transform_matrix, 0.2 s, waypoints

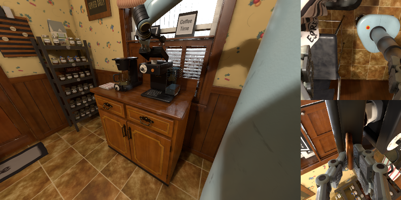R 503 -677 359, 42 -80 -44, -1 48 -88, 9. L 265 330 346, 0 0 -100, 0 -100 0, 104. Camera 119 -79 345, 46 -77 -44, -86 -52 0
right matrix: -0.908 -0.005 0.419 0.503 -0.371 0.478 -0.796 -0.677 -0.196 -0.878 -0.436 0.359; gripper: 0.009
left matrix: 1.000 0.000 0.000 0.265 0.000 -1.000 0.001 0.330 0.000 -0.001 -1.000 0.346; gripper: 0.104

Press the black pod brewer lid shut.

right matrix: -0.907 0.000 0.421 0.504 -0.384 0.413 -0.826 -0.670 -0.174 -0.911 -0.375 0.342; gripper: 0.000
left matrix: 1.000 0.000 0.000 0.266 0.000 -1.000 0.000 0.331 0.000 0.000 -1.000 0.346
